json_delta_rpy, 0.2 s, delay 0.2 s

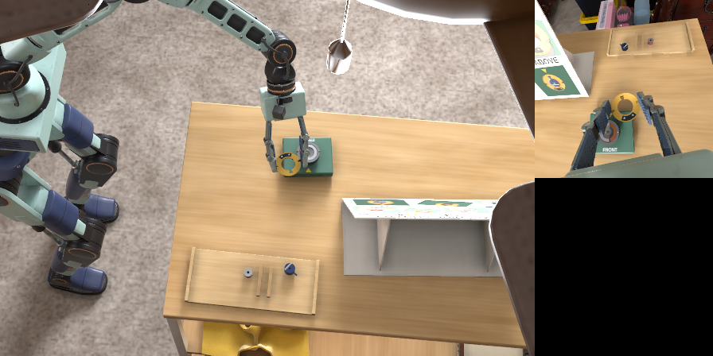R 654 -55 927, 15 -56 -81, -96 -27 0, 58. Camera 655 -930 2807, -2 40 -92, 100 9 1

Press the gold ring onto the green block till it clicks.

{"arm": {"position": {"x": 15.9, "y": 25.5, "z": -6.9}, "rotation": {"roll": 0.2, "pitch": -0.5, "yaw": -4.0}, "grip": 0.33}}
